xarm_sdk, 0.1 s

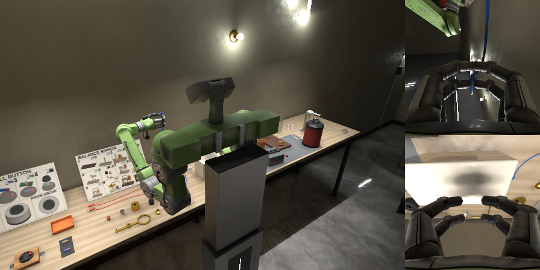R 530 -310 215, 26 0 -97, 0 100 0, 30, tips 18 -23 130, 18 22 130, -18 22 130, -18 -22 130. L 505 30 534, 25 -97 1, 97 25 0, 0, tips 19 6 129, 18 -3 130, -18 -10 129, -18 10 129. Base. Camera -718 546 1085, 75 -48 -45, -54 -84 -1
right.set_servo_cartesian([529.8, -309.5, 214.6, -179.9, 14.9, 179.8])
right.set_gripper_position(199)
right.move_thumb(18.4, -23.1, 130.5)
right.move_index(18.4, 22.4, 130.2)
right.move_middle(-18.4, 22.4, 130.2)
right.move_ring(-18.4, -22.4, 130.2)
left.set_servo_cartesian([505.1, 29.9, 533.5, 8.1, 89.3, -67.6])
left.set_gripper_position(0)
left.move_thumb(18.9, 6.4, 129.5)
left.move_index(18.4, -3.5, 129.6)
left.move_middle(-18.4, -10.0, 129.1)
left.move_ring(-18.4, 9.9, 128.9)
base.move(0.0, 0.0, 0.0)

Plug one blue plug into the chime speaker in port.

right.set_servo_cartesian([529.7, -309.7, 214.6, -179.9, 14.9, 179.8])
right.set_gripper_position(197)
right.move_thumb(18.4, -22.7, 129.7)
right.move_index(18.4, 22.7, 130.3)
right.move_middle(-18.4, 22.7, 130.3)
right.move_ring(-18.4, -22.7, 130.3)
left.set_servo_cartesian([507.3, 33.8, 528.8, 30.4, 89.8, -45.4])
left.set_gripper_position(4)
left.move_thumb(18.7, -5.8, 121.0)
left.move_index(18.4, 15.3, 115.7)
left.move_middle(-18.4, 7.4, 117.4)
left.move_ring(-18.4, -8.2, 117.2)
base.move(-0.2, 0.1, 0.0)
